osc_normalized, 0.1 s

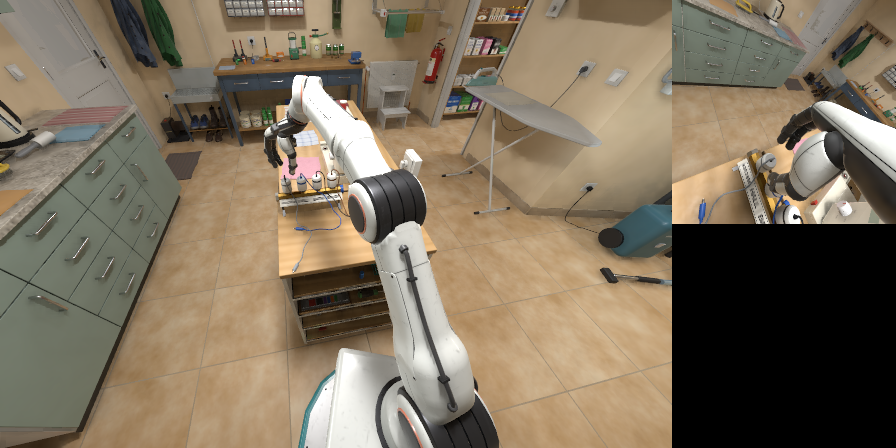R 695 468 225, 0 0 -100, 52 85 0, 57, tips 21 27 177, 34 106 178, 9 105 178, -14 58 93, -30 55 84. Camera 22 171 686, 67 10 -74, 16 -99 0

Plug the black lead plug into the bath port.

[-0.083, -0.070, 0.001, -0.006, -0.001, -0.037, 0.16, 0.000, 0.000, 0.000, 0.000, 0.000, 0.000, 0.000, 0.000, 0.000, 0.000, 0.000, 0.000, 0.000, 0.000, 0.000]
